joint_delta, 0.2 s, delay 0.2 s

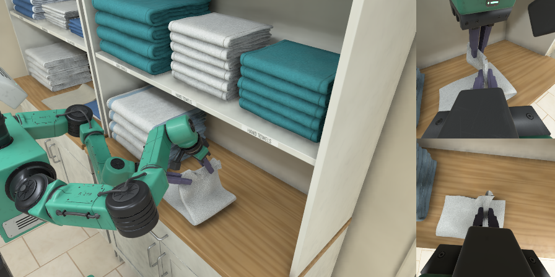R joints 122 67 -117 117 81 -68 51, 545 -264 145, 48 2 -88, 1 -100 -2, 10. L joints 84 -6 -108 97 9 -73 102, 468 -246 130, 82 -44 -36, -48 -88 0, 8. Torso joints 679. Camera -37 -865 810, 58 60 -55, 72 -69 0

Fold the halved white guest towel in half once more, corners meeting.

R472418485478499524564495 L477546471583474403543497
